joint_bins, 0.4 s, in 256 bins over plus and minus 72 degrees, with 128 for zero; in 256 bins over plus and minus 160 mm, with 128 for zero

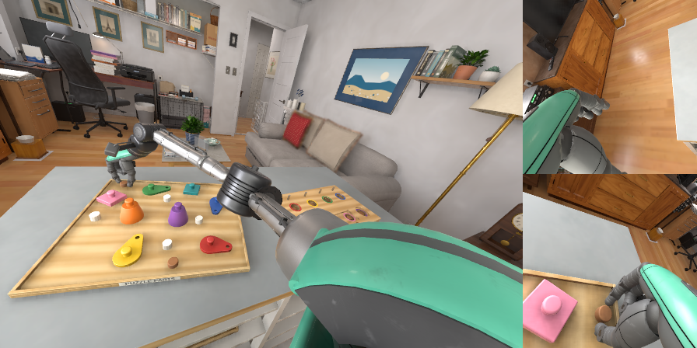R joints 90 28 -59 43 73 -59 -15, 774 -254 24, 0 0 -100, 92 39 1, 14, tips 15 26 124, 15 67 126, 6 43 74, -10 40 66, -21 39 59. L joints 126 55 -53 109 89 -116 51, 447 220 385, 0 0 -100, -100 0 0, 96, tips 15 12 123, 21 -106 124, 4 -106 125, -13 -107 122, -28 -104 102. Torso joints 150. Base. Head -55 20. Camera 179 -76 415, 43 -77 -47, -79 -57 21

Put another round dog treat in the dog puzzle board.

128 128 128 128 128 128 128 0 128 129 127 128 125 128 128 128 128 128 128 128 128 128 128 128 128 128 128 128 128 128 255 128 128 128 128 128 128 128 128 128 128 128 128 128 128 128 128 128 128 128 128 128
